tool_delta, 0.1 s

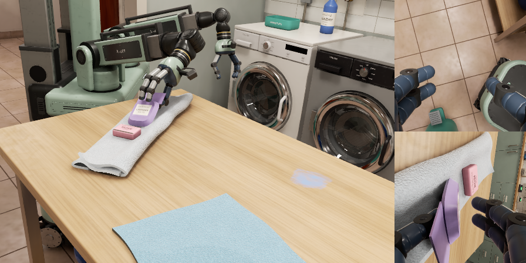R -109 380 1012, -44 53 -72, -28 -85 -45, 32, tips 0 -27 144, 12 22 150, -12 22 150. L 150 478 1628, 14 94 -32, -92 0 -39, 60, tips 0 39 145, 12 -38 147, -12 -37 147. Camera 452, 2 42 91, 100 -5 0

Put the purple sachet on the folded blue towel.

R498491494501499500499t499500500i500500500m500500500 L500500500500500500501t500500500i500500500m500500500
